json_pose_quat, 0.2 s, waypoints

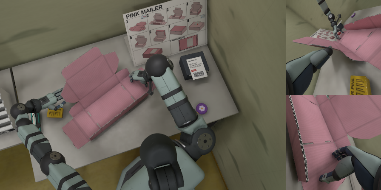R 478 -279 817, -5 -2 -100, 90 43 -5, 68, tips 12 -1 105, 17 80 105, 4 80 105, -11 80 102. L 630 95 884, -2 -27 -96, 3 96 -27, 37, tips 45 -74 61, 20 -121 81, 4 -126 89, -15 -119 85. Base. Camera 75 55 2143, 24 -22 -95, -66 -75 0
{"right": {"position": [0.478, -0.279, 0.817], "rotation": [0.016, -0.535, -0.844, 0.019], "gripper": 0.068, "thumb": [0.012, -0.001, 0.105], "index": [0.017, 0.080, 0.105], "middle": [0.004, 0.080, 0.105], "ring": [-0.011, 0.080, 0.102]}, "left": {"position": [0.630, 0.095, 0.884], "rotation": [0.006, -0.018, -0.990, 0.137], "gripper": 0.037, "thumb": [0.045, -0.074, 0.061], "index": [0.020, -0.121, 0.081], "middle": [0.004, -0.126, 0.089], "ring": [-0.015, -0.119, 0.085]}, "base": [0.000, 0.000, 0.000]}

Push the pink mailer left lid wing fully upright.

{"right": {"position": [0.475, -0.313, 0.804], "rotation": [0.017, -0.566, -0.824, 0.026], "ring": [-0.010, 0.079, 0.102]}, "left": {"position": [0.628, 0.096, 0.884], "rotation": [0.005, -0.024, -0.991, 0.135], "thumb": [0.046, -0.074, 0.062], "index": [0.021, -0.123, 0.078], "middle": [0.004, -0.127, 0.088]}}
